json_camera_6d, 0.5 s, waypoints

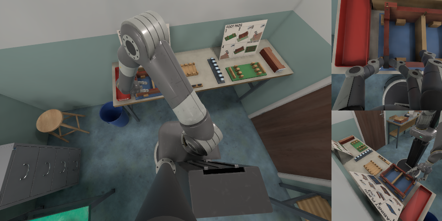R -248 -179 918, -5 -12 99, 98 -18 3, 11, tips 0 -20 175, 30 95 177, 0 15 178, -30 95 176. Base. Camera 903, 0 -37 -93
{"arm": {"position": [-0.248, -0.179, 0.918], "rotation": [-0.175, -0.977, -0.126, 0.983, -0.180, 0.029], "gripper": 0.011, "thumb": [0.000, -0.020, 0.175], "index": [0.030, 0.095, 0.177], "middle": [0.000, 0.015, 0.178], "ring": [-0.030, 0.095, 0.176]}, "base": [0.000, 0.000, 0.000]}

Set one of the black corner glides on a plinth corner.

{"arm": {"position": [-0.248, -0.176, 0.925], "rotation": [-0.181, -0.974, -0.135, 0.982, -0.187, 0.031], "gripper": 0.000, "thumb": [0.000, -0.014, 0.173], "index": [0.030, 0.094, 0.177], "middle": [0.000, 0.007, 0.175], "ring": [-0.030, 0.095, 0.176]}, "base": [0.000, 0.000, 0.000]}
